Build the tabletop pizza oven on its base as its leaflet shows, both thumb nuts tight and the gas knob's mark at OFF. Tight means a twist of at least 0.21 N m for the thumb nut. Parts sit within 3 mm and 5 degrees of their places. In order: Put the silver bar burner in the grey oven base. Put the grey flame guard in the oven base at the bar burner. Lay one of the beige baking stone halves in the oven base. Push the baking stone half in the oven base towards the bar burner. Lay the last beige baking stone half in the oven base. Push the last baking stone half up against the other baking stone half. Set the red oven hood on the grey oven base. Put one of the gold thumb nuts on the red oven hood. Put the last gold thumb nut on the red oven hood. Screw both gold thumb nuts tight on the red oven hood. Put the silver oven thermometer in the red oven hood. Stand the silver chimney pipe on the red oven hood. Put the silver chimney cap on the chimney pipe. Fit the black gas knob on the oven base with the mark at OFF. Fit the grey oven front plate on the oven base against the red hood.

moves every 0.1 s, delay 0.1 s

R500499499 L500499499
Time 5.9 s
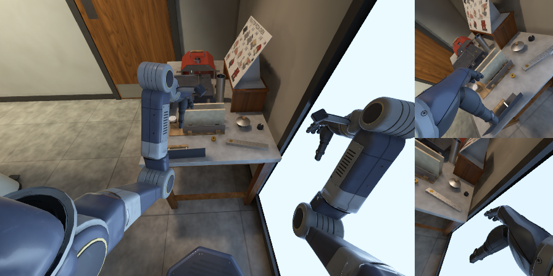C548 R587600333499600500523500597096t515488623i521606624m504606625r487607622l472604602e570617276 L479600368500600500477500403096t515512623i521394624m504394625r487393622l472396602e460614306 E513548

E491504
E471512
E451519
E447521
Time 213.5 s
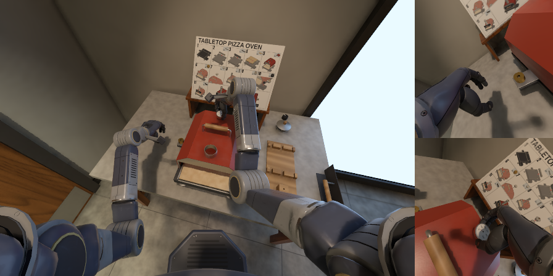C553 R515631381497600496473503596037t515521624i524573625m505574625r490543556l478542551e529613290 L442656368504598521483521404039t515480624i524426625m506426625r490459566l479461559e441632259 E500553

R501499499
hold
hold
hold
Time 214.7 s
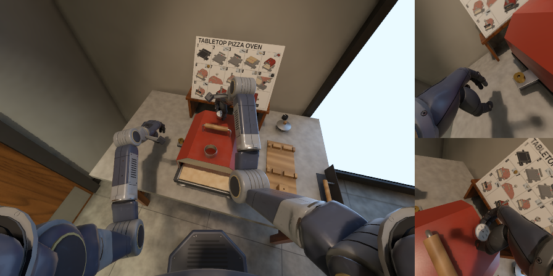C553 R515630381498600495473504596045t515517624i524577626m505578625r490543556l478542551e529613290 L442656368504598520483521404039t515480624i524426625m506426625r490459566l479461559e441632259 E500553

R500499499t500484500i500516499m500515500r500499504l501497503
Rt500485500m501513500l500498504
Rr500499506l501498506
Rm501502500
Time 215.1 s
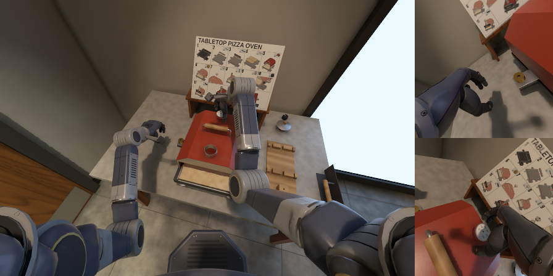C553 R515630381498600495473504596075t515502624i524592625m506592625r490541561l478539555e529613290 L442656368504598520483521404039t515480624i524426625m506426625r490459566l479461559e441632259 E500553

Rt500499500r500499504l501500504
Rr500500502l500500502
R501493499r500500502
R501481499l500500501
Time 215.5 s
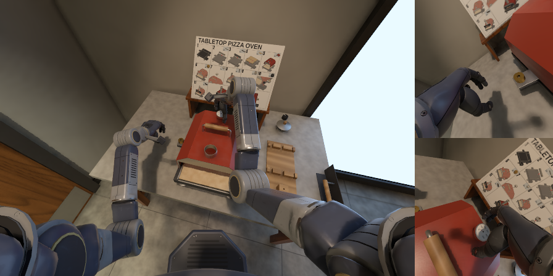C553 R515628381498600495473504596076t515501624i524592625m506592625r490541565l478539559e529613290 L441656368504598520483521404039t515480624i524426625m506426625r490459566l479461559e441632259 E500553

R505475502501497499500
R513478507503491498500
R519488511504486497500
R522500513504484496500
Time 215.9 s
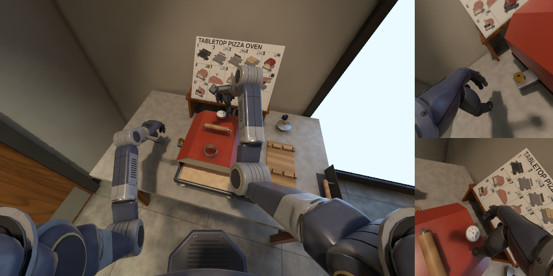C553 R520621384501600499462502592076t515501624i524592625m506592625r490541566l478539559e531608295 L442656368504598521483521404039t515480624i524426625m506426625r490459566l479461559e441632259 E500553

R522508513504484496500
R522511513505484496500
R522512513505483495500
R521513513505483495500
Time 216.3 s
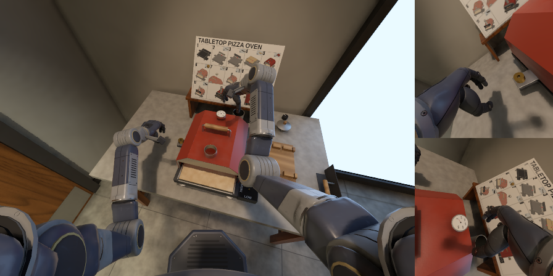C553 R530626390508599506440500580076t515501624i524592625m506592625r490541566l478539560e538607299 L441656368504598521483521404039t515480624i524426625m506426625r490459566l479461559e441632259 E500553

R519515511505484496500
R518518510505484496500
R515520508505484496500
R511521504505485496500
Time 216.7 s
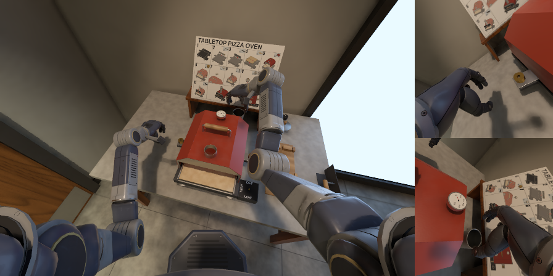C553 R538634396511598516422499562076t515501624i524592625m506592625r490541566l478539560e544605302 L441656368504598520483521404039t515480624i524426625m506426625r490459566l479461559e441632259 E500553

R507519501504488497500
R503516500503491497500
R501510500502494498500
hold
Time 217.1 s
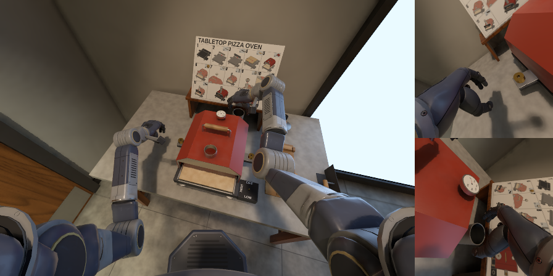C553 R540641397513597522413500550076t515501624i524592625m506592625r490541566l478539560e547605302 L441656368504598520483521404039t515480624i524426625m506426625r490459566l479461559e441632259 E500553

hold
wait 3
R499499498
hold
hold
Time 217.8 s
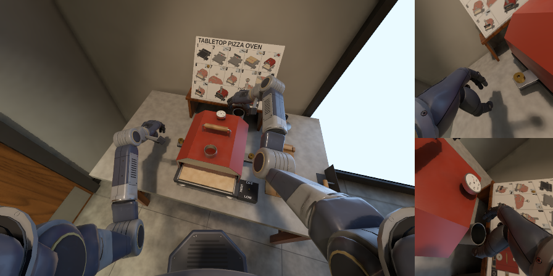C553 R539641397513597522413500550076t515501624i524592625m506592625r490541566l478539560e546605301 L441656368504598520483521404039t515480624i524426625m506426625r490459566l479461559e441632259 E500553

hold
R500510501
R500520503
R501523502
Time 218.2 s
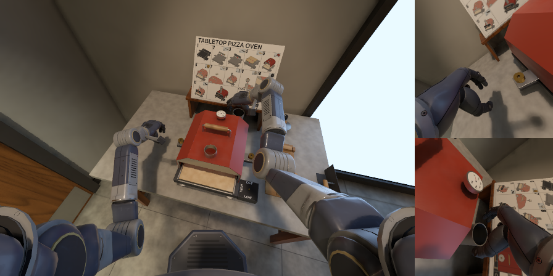C553 R539646398513597522413500550076t515501624i524592625m506592625r490541566l478539560e547605302 L441656368504598521483521404039t515480624i524426625m506426625r490459566l479461559e441632259 E500553

R501519501
R501511500
R501503499
hold
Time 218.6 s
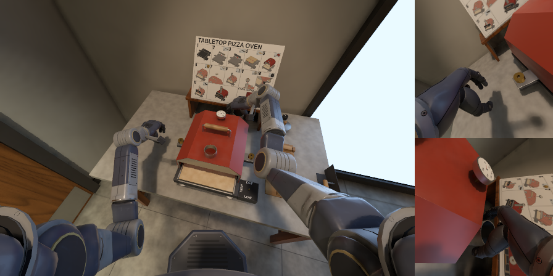C553 R540651398513597522413500550076t515501624i524592625m506592625r490541566l478539560e548605302 L441656368504598521483521404039t515480624i524426625m506426625r490459566l479461559e441632259 E500553

hold
Rt500504500i500494501m500496500
Rt500505500i500493501m500495500
Rt500505500i500494500m500495500
Rt500505500i500496500m500495500
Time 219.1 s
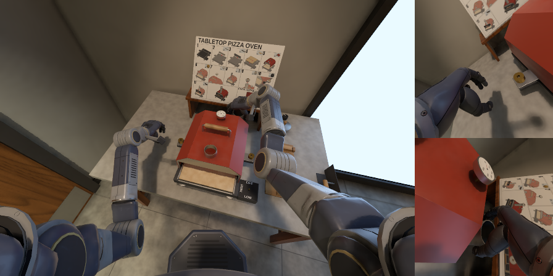C553 R540651398513597522413500550066t515505624i524586626m506588625r490541566l478539560e548605301 L441656368504598520483521404039t515480624i524426625m506426625r490459566l479461559e441632259 E500553

Rt500505500i500496500m500495500
Rt500504500i500495500m500495500
Rt500499500i500495500m500495500
Ri500495500m500495500
